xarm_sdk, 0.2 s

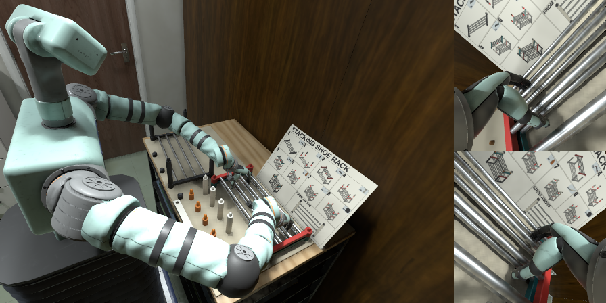R 581 -268 45, 1 0 -100, 100 0 1, 68, tips 12 -2 104, 20 80 105, 5 79 105. L 579 -3 45, 0 0 -100, -100 0 0, 68, tips 13 1 104, 20 -80 106, 5 -80 105. Base. Camera 125 -619 783, 41 69 -60, 88 -47 7
right.set_servo_cartesian([580.6, -268.1, 45.5, 179.6, 0.1, 90.1])
right.set_gripper_position(722)
right.move_thumb(12.2, -1.6, 104.3)
right.move_index(19.9, 79.7, 105.2)
right.move_middle(5.3, 79.2, 105.3)
left.set_servo_cartesian([579.4, -3.2, 44.9, -179.9, 0.0, -89.7])
left.set_gripper_position(715)
left.move_thumb(12.7, 0.9, 104.3)
left.move_index(19.9, -79.5, 105.6)
left.move_middle(5.3, -79.5, 105.3)
base.move(0.0, 0.0, 0.0)

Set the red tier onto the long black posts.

right.set_servo_cartesian([581.0, -268.2, 43.6, 180.4, -0.1, 90.1])
right.set_gripper_position(517)
right.move_thumb(13.2, 10.4, 104.3)
right.move_index(19.9, 67.7, 105.2)
right.move_middle(5.3, 68.2, 105.3)
left.set_servo_cartesian([579.5, -2.5, 43.2, -179.9, 0.0, -89.7])
left.set_gripper_position(520)
left.move_thumb(12.7, -11.1, 104.2)
left.move_index(20.0, -69.5, 105.6)
left.move_middle(5.3, -68.5, 105.3)
base.move(0.0, -0.3, 0.0)
